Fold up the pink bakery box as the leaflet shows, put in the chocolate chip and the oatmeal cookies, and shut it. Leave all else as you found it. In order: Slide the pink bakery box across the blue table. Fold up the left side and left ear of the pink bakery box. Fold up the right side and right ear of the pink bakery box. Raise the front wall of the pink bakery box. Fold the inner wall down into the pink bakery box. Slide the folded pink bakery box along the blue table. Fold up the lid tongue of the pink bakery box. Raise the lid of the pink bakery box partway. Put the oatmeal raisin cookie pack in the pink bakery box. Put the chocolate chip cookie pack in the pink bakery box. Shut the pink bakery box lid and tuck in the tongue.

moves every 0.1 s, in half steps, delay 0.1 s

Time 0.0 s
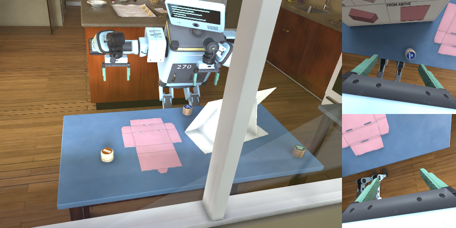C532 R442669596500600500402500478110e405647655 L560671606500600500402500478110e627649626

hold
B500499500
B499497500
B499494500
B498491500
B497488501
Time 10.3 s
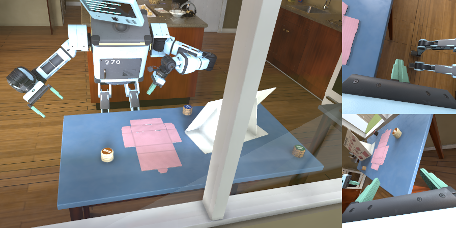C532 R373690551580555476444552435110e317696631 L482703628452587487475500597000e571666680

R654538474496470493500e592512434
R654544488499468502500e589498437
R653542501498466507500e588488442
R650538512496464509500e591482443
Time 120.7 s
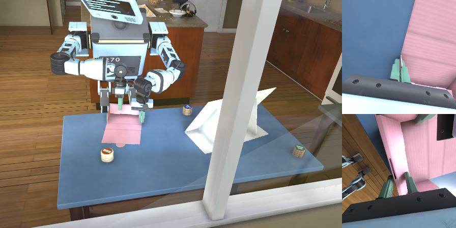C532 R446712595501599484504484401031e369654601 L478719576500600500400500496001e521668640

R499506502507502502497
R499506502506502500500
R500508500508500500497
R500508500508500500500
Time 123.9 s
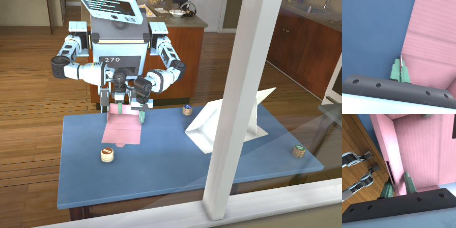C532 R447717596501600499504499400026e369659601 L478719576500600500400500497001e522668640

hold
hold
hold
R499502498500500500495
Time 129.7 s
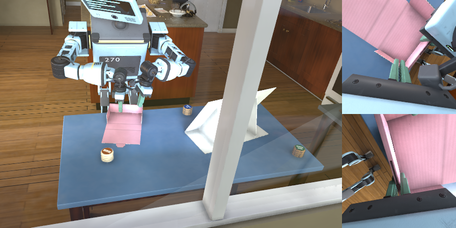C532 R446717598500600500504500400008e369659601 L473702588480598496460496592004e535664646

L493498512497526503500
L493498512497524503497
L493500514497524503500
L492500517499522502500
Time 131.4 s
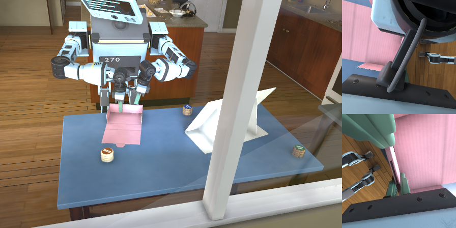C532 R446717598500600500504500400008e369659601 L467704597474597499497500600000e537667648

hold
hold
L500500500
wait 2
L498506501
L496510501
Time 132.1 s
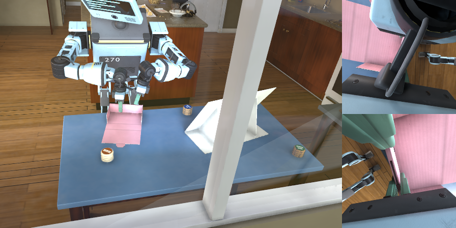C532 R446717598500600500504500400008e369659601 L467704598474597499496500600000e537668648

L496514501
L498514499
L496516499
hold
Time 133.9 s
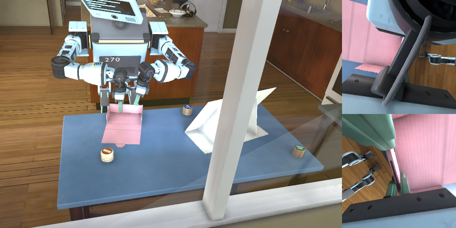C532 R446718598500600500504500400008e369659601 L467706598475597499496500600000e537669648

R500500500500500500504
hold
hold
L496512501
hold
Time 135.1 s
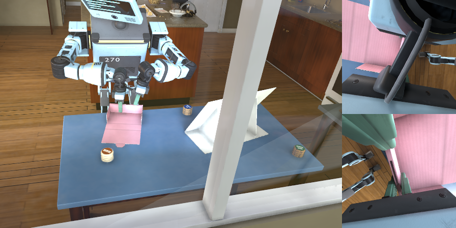C532 R446718598500600500503500400012e369659601 L467705597475597499496500600000e537668648

L515472500501494502500
L520474499500490500532
L525476500500488500500
L529478499500486500540
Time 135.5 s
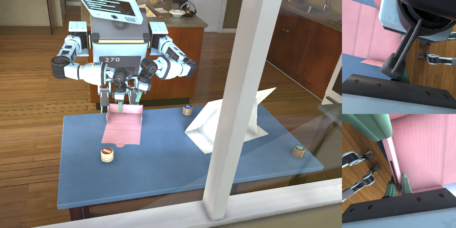C532 R446717598500600500503500400012e369659601 L470699597474597498492500600000e539666649

L534480497500486500540
L538482496500488500540
L542486495500488500540
L540490496500488500535
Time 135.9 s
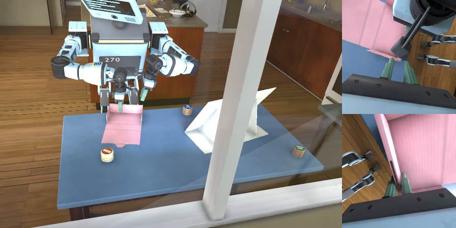C532 R446717598500600500503500400012e369659601 L477695597474596496483500598035e543664652

L538494494500490500500
L532496496500492500500
L518498499
L506498500
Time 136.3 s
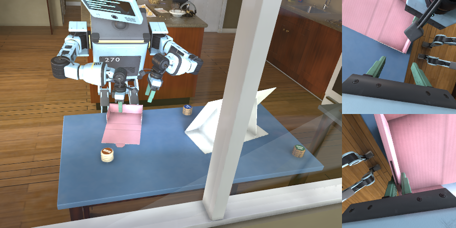C532 R446717598500600500503500400012e369659601 L484693596474596494476500597070e547663655

L500500500
hold
R500500500500500500497
hold
R500500500500500500497
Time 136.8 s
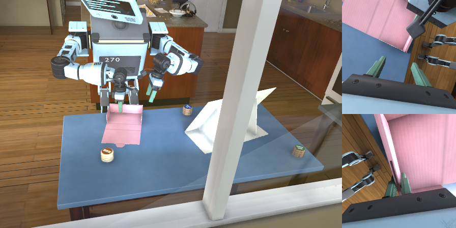C532 R446717598500600500503500400009e369659601 L486693596474596493475500597070e547663655

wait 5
R501500502
hold
R499500502
hold
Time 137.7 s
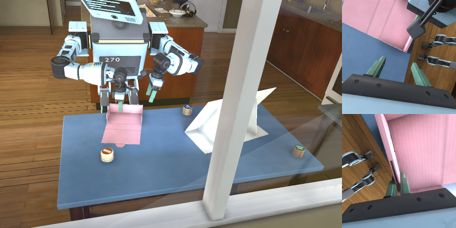C532 R446717598500600500503500400008e369659601 L486693596475596493475500597070e547663655

R500500500
hold
R498498494500506500500
R497494490500512500500
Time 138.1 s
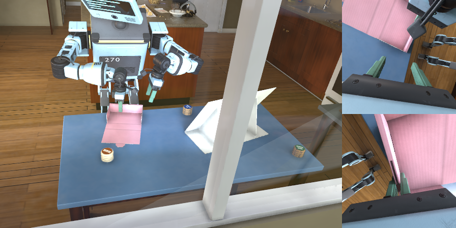C532 R446717598500600500503500400008e369659601 L486693596475596493475500597070e547663655

R499494488500514500500
R499496490499516498500
R500500492499518498500
R500500494500518500500
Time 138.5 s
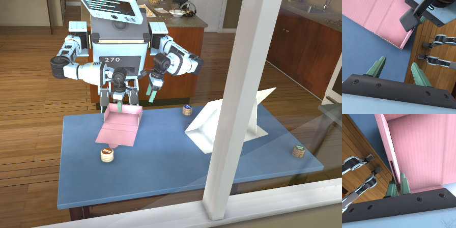C532 R446717596500600500494500400008e369659601 L486693596474596493475500597070e547663655

R501500496500518500500
R499498496498520501500
R498498494498522501500
R500498494500522500500
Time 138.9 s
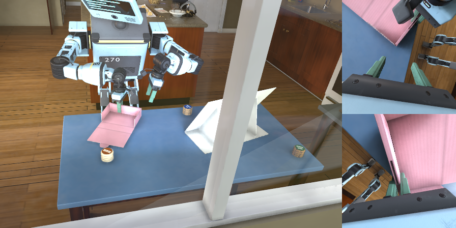C532 R446717595500600500479500402008e369660601 L486693596474596493475500597070e547663655

R500500494500522500500
R498502494500524500500
R498500492500526500500
R497500490500526500500
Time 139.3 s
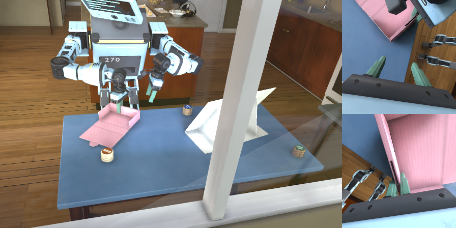C532 R446717593500600500461500408008e369660601 L486693596475596493475500597070e547663655

R499500488500524500500e502496499
R499500488500524500500e502496499
R501500487500526500500e500498500
R498502486500526500500
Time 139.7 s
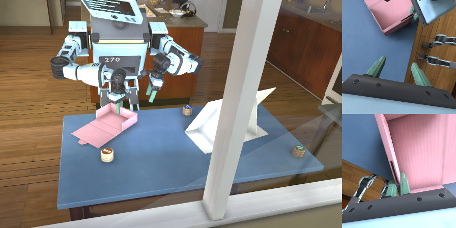C532 R445716591500600500446500416008e369660601 L486693596475596493475500597070e547663655

R498502484499526498500
R495500483499524498500
R495500483500524500500
R495500481500526500500
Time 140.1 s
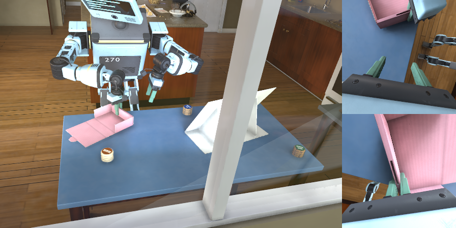C532 R445717587501600500429501429008e368660602 L486693596475596493475500597070e547663655

R495500481500524500500
R494500479500524500500
R496500478500524500500
R497500480500522500500
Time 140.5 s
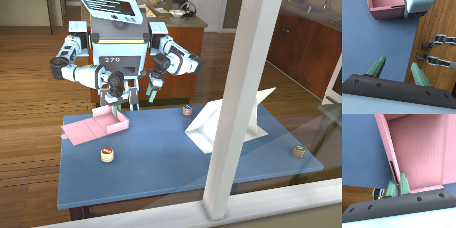C532 R444717583501600500417501444008e368661602 L486693596475596493475500597070e547663655

R495500481500522500500
R495500481500522500500e500496500
R495500481500520500500e500494500
R495498483498518501500e500496500
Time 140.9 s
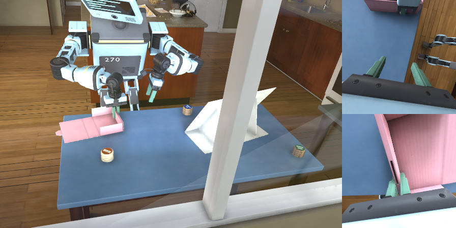C532 R443717579501600500409501458008e368661602 L486693596475596493475500597070e547663655

R495500483498518501500e500500500
R496500485500516500500e500500500
R495502487500514500500e498496499
R495502489500512500500e498502501
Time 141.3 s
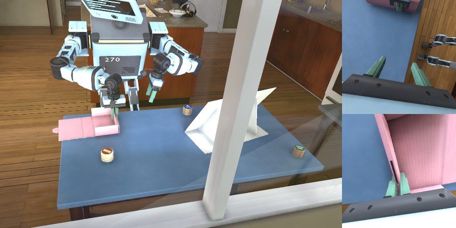C532 R442717575501600500405501468008e368660602 L486693596475596493475500597070e547663655

R496502493500508500500e498502501
hold
hold
hold
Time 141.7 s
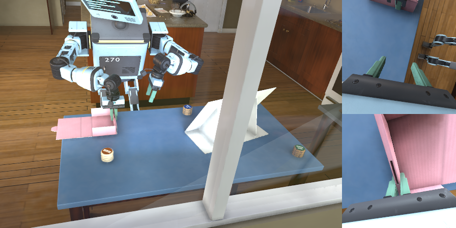C532 R441717574501600500403501474008e368660602 L486693596475596493475500597070e547663655

R500500500500500500520
hold
hold
hold
R500498500
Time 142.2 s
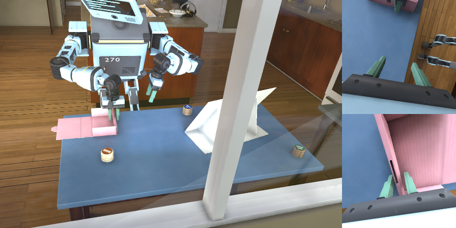C532 R441717574501600500403501474028e368660602 L486693596475596493475500597070e547663655

R502484499
R504468499
R501456498
R499450496
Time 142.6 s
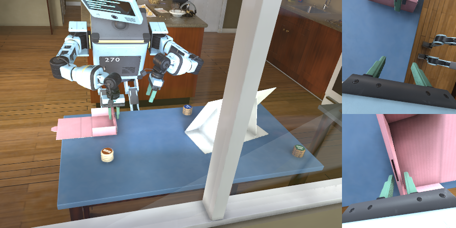C532 R441714574501600500403501474028e368659601 L486693596475596493475500597070e547663655

R491452496
R486456495499496498500
R485472498499488496500
R485488498496482493497
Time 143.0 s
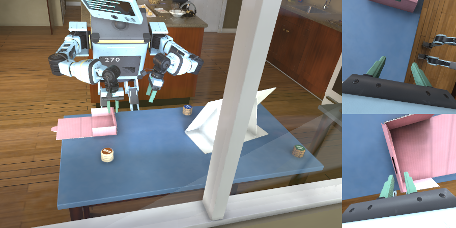C532 R440704573501600499404501473028e367654601 L486693596474596493475500597070e547663655

R485498498496480491500
R485498498496478491500
R485498498494476491500e466498503
R485498498494476491496e466500505 L498500501
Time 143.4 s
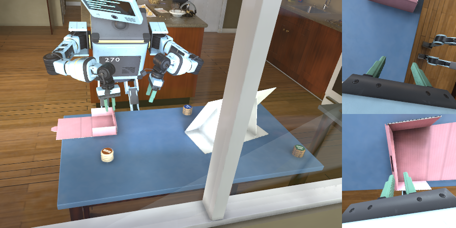C532 R436702573508600497409506459025e360655601 L486693596474596493475500597070e547663655

R484498496496474491500e468500504 L491500498
R484498494496474491500 L482500494
R480500495495474489500 L478502493
R480496495493474489497 L475500492
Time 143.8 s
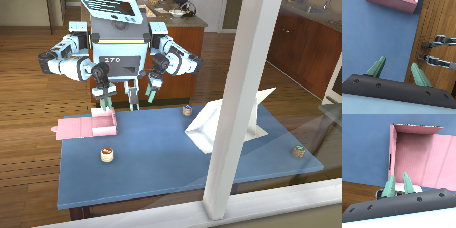C532 R433702572515599495419509443021e353655602 L484693595474596494475500597070e546663654

R479498497493474489500 L473504491
R481498497493474489500 L471504491e484494486
R479500497495472489500 L471504491
R479500497496472491497 L468502490
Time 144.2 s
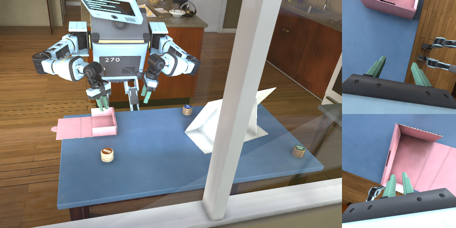C532 R429701571524597493432512427018e345656605 L478694594475596494475500597070e542663651

R477498500494474491500 L468504488
R478496502493474489497 L468502488
R476498502495472489500 L468502488
R475498500495472489500 L466502488
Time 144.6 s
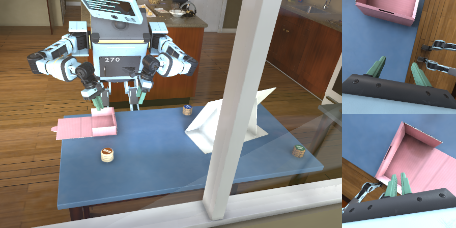C532 R424701571532594495450513415012e337658608 L471694591475596494475500597070e538663647

R475500498493474489500 L464502489
R473502499493474489497 L462502489
R473500499496474491500 L460504490502500499500
R473500499496474491500 L460504490
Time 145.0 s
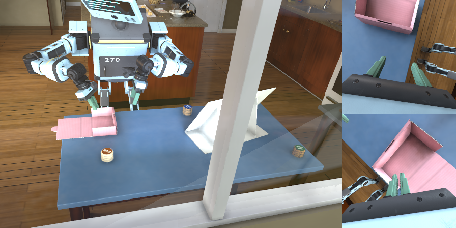C532 R419700571540591498469511406008e330660611 L463695589475596494475500597070e531663643

R473498499495474489500 L464504489
R471496499493476489500 L466502488
R471498501494476491500 L466504488
R474498503496476493497e479500514 L468504488
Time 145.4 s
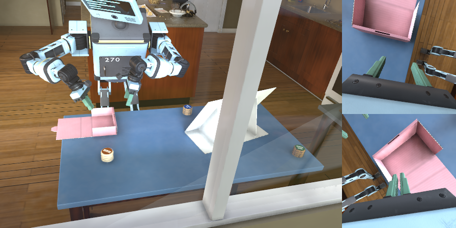C532 R413700571546589502486510401008e325662615 L456695587475597495475499597070e524662640

R475502500496478493500e484500510 L470504489
R477500500496480491500e484500510 L471502491
R475500500496480493500 L471504491
R475500500496480493500 L473504491
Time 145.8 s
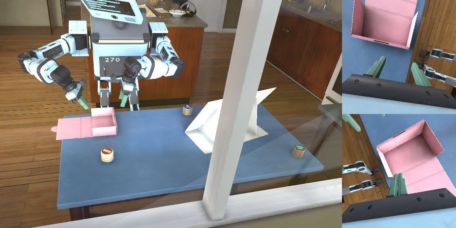C532 R408700571551586507504506400000e321662617 L450696585475597495475499597070e518662637

R477500500496482493500 L475502490
R479498499496484493500 L477502492
R482500501497484495500 L480502493
R482500501497486495500 L482504494e486492495
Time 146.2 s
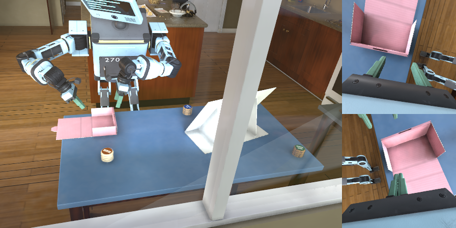C532 R403700571554583512518502402000e318663619 L444697583475597494475499597070e513662636

L488502495
R496500501
hold
hold
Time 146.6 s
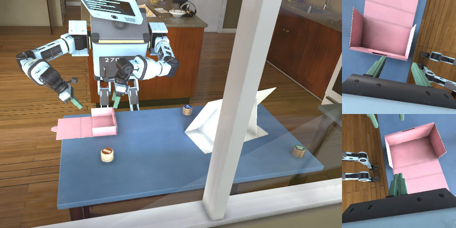C532 R400700572556582514525500403000e317663620 L441697582475597494475499597070e511661635

hold
B501497500
B503492500
B505486500
B508480500
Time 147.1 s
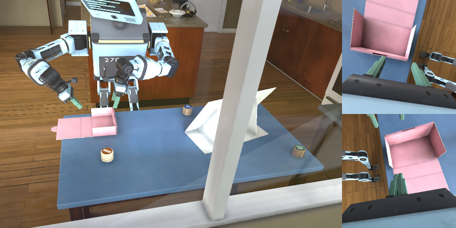C532 R399700571556582514525500403000e316663620 L440697581475597494475499597070e509661634

B510475500
B511471499
B512468499
B512465500
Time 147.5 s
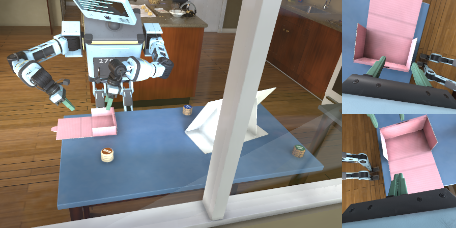C532 R391700566556582514525500403000e307663613 L432697576475597494475499597070e501661628

B513464500
B514463500
B514464499
B512466499
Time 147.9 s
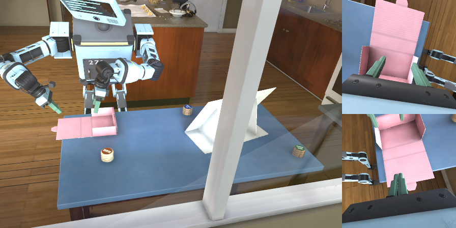C532 R378700557556582514525500403000e293663604 L419697567475597494475499597070e487661618

B511469500
B510472500
B509476500
B507481500
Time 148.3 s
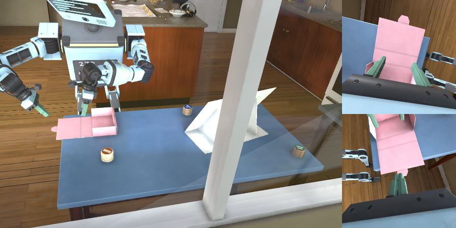C532 R364700547556582514525500403000e281663596 L405697557475597494475499597070e475661610

B505487500
B503493500
hold
hold
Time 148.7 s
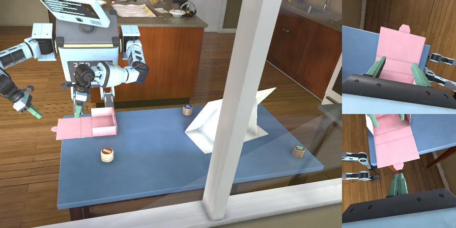C532 R358700543556582514525500403000e276663592 L399697553475597494475499597070e469661606

hold
hold
hold
hold
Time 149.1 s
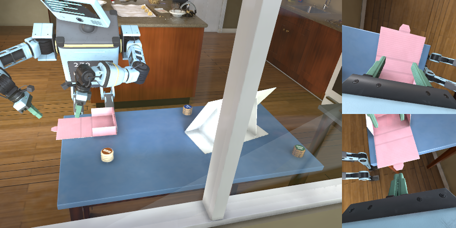C532 R358700544556582514525500403000e276663592 L399697553475597494475499597070e470661606

hold
R504508501 L498506499
R507518502 L495514497
R509526504 L496520499
R509528504 L494522502
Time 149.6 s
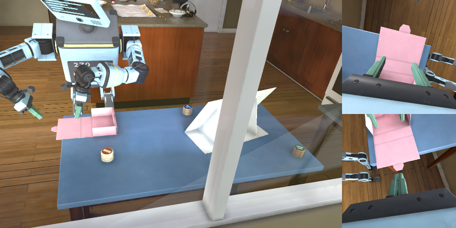C532 R359702544556582514525500403000e276664592 L399699553475597494475499597070e469661606

R509530504 L494524502
R507532504 L494526500
R505534505 L491528498
R507536502 L490528501
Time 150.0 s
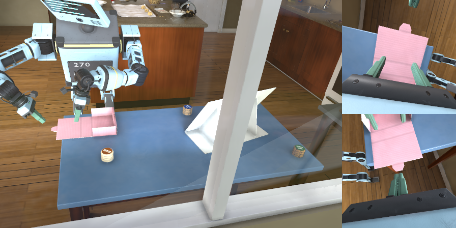C532 R361708545556582514525500403000e277667592 L398704553475597494475499597070e468664607

R507538502 L490526503
R504536501 L492526502
R504536499 L494526500498500501500
R504536499501500502500 L494526500
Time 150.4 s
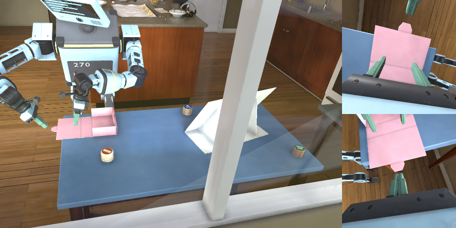C532 R362716545556582514525500403000e278670593 L396709553475597494475499597070e467667607

R504532501 L496526499
R505528503e504504499 L496524499
R511520503 L494520500
R516514504 L494516500
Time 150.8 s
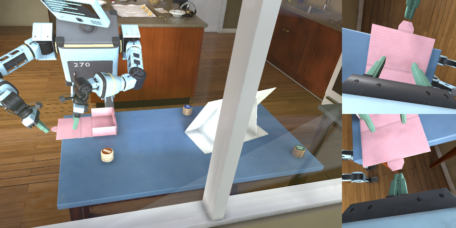C532 R363723545555582515525500403000e279672592 L395715553474596494475500597070e466670608

R512508505 L498510499
hold
hold
hold
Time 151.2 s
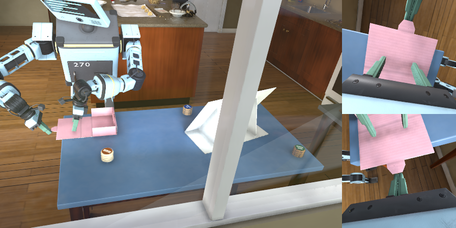C532 R366725546555582515525500403000e280673592 L394717553475597494475500597070e465671608

L498502501
L498506501
L498508501
L498508499
L498510499
